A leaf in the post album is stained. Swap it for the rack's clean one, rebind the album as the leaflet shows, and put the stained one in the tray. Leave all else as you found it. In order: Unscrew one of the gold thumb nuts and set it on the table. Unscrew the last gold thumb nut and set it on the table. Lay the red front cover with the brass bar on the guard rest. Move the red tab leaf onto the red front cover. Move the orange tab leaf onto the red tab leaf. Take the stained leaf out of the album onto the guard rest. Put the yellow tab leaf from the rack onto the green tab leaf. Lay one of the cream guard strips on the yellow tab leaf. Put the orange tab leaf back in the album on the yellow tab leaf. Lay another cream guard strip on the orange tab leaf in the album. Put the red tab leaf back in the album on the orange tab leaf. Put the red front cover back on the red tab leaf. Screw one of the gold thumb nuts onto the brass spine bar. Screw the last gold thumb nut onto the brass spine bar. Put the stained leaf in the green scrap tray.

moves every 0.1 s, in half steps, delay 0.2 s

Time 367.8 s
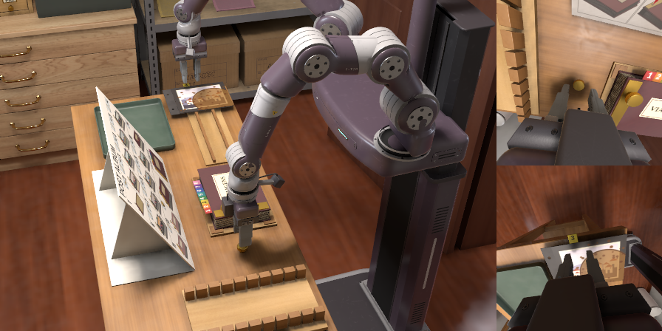C539 R462799731500600500596500527028e502690710 L501802563500600500473500596038e533684572

L503528498
L502530499
L502526499
L504522500
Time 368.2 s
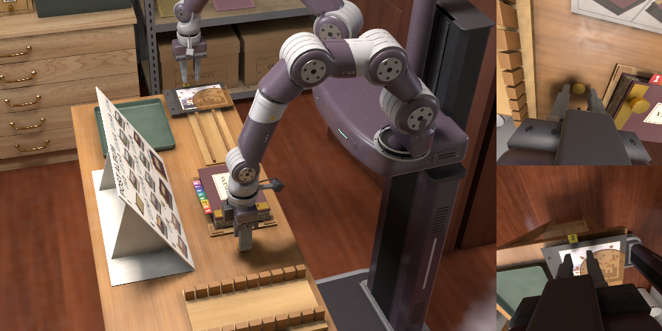C539 R462799731500600500596500527028e502690710 L501806563500600500473500596036e532687571

L502512499
hold
hold
L503498498500500500492
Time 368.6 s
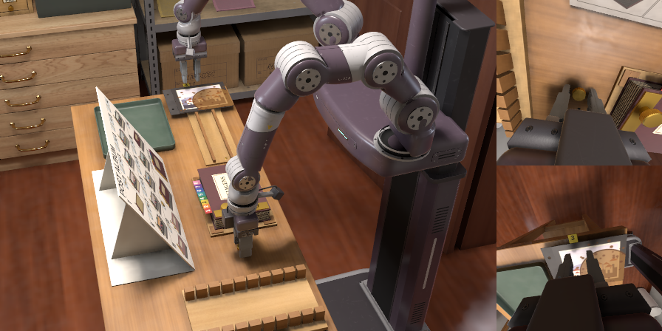C539 R462799731500600500596500527028e502690710 L501811563500600500473500596036e530691571

hold
L502498499500500500492
hold
L502498499500500500492
